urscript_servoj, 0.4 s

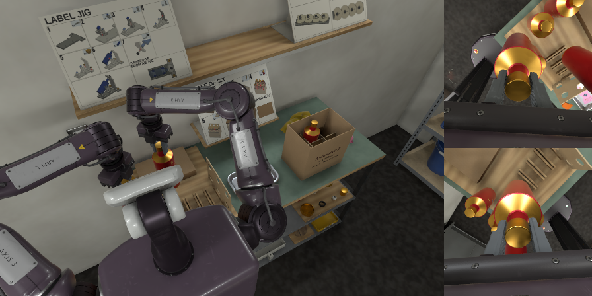R joints 131 14 -124 81 -74 42 17, 542 -92 450, 0 1 -100, -71 -70 0, 31. L joints 139 21 -115 107 -72 41 37, 428 62 463, 0 1 -100, 70 -72 -1, 32. Torso joints 925. Base. Camera -183 -9 1214, 60 -28 -75, -46 -89 -4
servoj([2.2790, 0.2388, -2.1610, 1.4164, -1.2959, 0.7360, 0.3006]) # right
rq_move(182) # right
servoj([2.4198, 0.3638, -2.0001, 1.8732, -1.2523, 0.7170, 0.6490]) # left
rq_move(182) # left
set_torso([0.925])
set_base([0.000, 0.000, 0.0000])

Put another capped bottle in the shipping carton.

servoj([2.4048, 0.2152, -2.2230, 1.4131, -1.3010, 0.8599, 0.2700]) # right
rq_move(255) # right
servoj([2.5191, 0.3552, -2.0744, 1.7980, -1.2546, 0.8151, 0.5479]) # left
rq_move(255) # left
set_torso([0.926])
set_base([0.000, 0.000, 0.0001])
